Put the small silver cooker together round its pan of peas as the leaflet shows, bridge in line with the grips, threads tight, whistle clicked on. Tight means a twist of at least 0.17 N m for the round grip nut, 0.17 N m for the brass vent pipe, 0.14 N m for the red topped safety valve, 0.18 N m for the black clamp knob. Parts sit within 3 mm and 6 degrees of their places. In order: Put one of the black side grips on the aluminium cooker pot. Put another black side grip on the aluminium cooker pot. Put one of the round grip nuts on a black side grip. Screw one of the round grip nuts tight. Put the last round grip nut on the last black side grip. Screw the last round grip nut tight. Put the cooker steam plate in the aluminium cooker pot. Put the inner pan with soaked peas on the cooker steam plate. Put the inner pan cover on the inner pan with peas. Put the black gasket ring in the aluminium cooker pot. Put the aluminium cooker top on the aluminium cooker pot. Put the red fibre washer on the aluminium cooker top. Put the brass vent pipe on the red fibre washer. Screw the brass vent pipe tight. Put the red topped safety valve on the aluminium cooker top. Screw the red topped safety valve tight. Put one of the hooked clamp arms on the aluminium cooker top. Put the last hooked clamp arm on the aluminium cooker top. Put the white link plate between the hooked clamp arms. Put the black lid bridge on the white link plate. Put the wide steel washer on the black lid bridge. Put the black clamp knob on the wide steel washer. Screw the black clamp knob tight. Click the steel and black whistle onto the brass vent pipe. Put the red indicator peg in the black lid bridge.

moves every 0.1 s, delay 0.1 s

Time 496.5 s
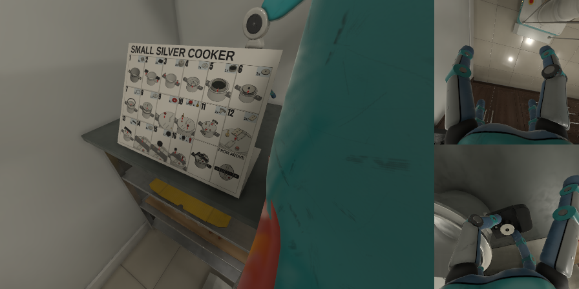C538 R527550381501600501500501400029t500479623i597500608m500521623r408500612e578454352 L413532193500600499587501550126t500573623i573500623m500427623r427500623e405465122 E440538

Rr498500498
R501498499t500504501m500494500
Rr499500499
R501498499t500505500m500494500
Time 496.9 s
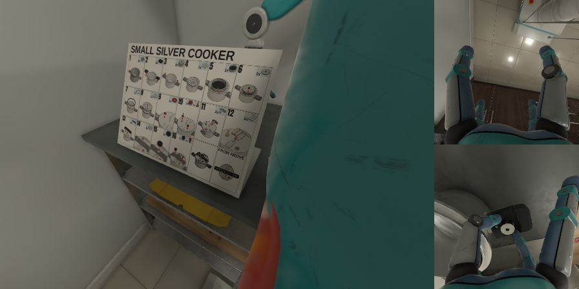C538 R527550381501600501500501400028t500480623i596500609m500520623r404500609e578454352 L413532193500600499587501550126t500573623i573500623m500427623r427500623e405465122 E440538

Rt500506499m500499499
R501498500t500506499
Rt500504498m500492497r501500501
R501498499500508500500t500507496i498500502m500485493r504500504
